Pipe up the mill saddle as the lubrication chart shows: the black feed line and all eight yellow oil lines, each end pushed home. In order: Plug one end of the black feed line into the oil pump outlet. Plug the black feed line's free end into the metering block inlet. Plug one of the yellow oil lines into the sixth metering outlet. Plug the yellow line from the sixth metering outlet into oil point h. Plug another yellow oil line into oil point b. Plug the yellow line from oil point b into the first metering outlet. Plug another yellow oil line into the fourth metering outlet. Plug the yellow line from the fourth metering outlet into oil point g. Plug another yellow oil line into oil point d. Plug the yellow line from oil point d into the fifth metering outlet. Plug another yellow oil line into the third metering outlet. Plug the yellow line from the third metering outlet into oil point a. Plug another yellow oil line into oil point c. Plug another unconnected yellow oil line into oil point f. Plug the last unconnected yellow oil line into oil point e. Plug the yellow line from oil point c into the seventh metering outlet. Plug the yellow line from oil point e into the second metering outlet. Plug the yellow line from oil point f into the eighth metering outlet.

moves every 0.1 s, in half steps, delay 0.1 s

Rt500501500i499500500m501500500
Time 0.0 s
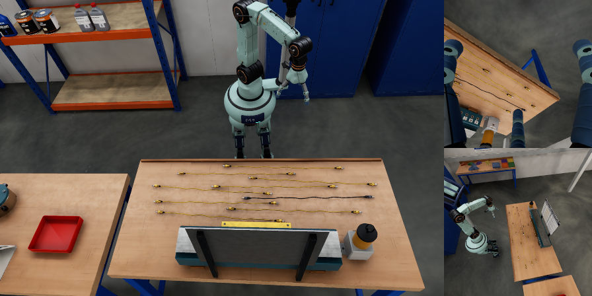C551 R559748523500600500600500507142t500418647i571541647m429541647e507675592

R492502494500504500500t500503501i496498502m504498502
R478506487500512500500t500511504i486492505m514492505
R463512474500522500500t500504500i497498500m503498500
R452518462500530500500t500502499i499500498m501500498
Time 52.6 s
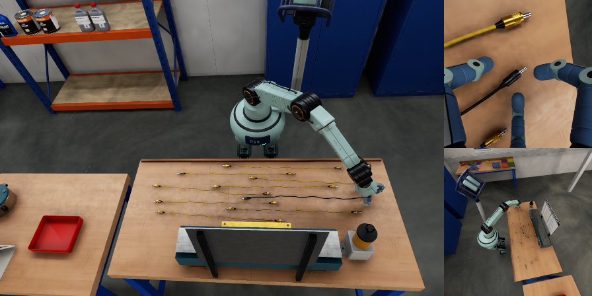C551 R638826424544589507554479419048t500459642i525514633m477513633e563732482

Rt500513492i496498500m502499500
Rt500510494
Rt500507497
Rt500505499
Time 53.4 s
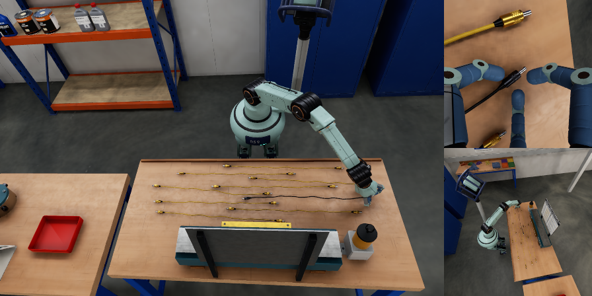C551 R639826424545589505554477419029t500474633i518511632m482511632e563732482

R494510502500498500500t500502500
R496508501m499500500
R498506501
hold
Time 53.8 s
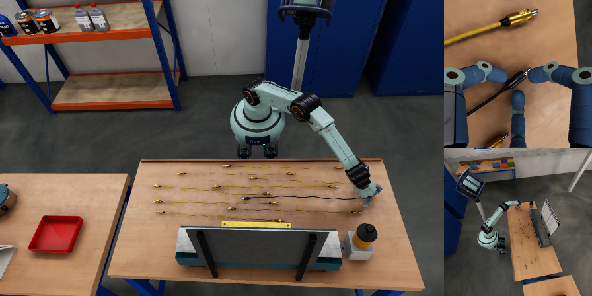C551 R638828424545589506556477420029t500477633i520511632m481511633e563732482

hold
hold
R502504499
R503506501
R500506500
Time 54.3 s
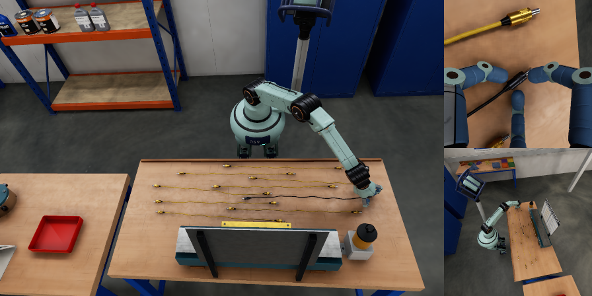C551 R638829424545589506555477420029t500478633i520511632m481511632e563733482

hold
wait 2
R503500501t500499501
R506496500m499500501
R506498500
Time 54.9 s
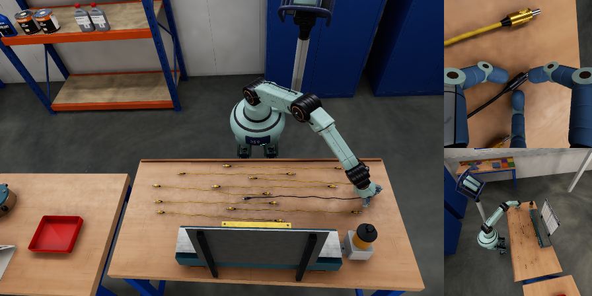C551 R638829424545589506555478420028t500478633i520511632m481511632e563733482

R502502499
hold
Rt500505500i496498501m505497500
hold
Rt500505500i495498500m505497500
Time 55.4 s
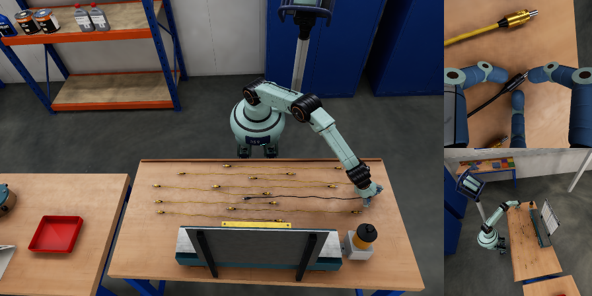C551 R639829424545589506555477420027t500479633i519511633m481511633e564733482

Rt500504499i495497499m505497499
Rt500504500i495497500m505497500
Rt500504500i496497500m505497500
Rt500499500i498499500m501500500
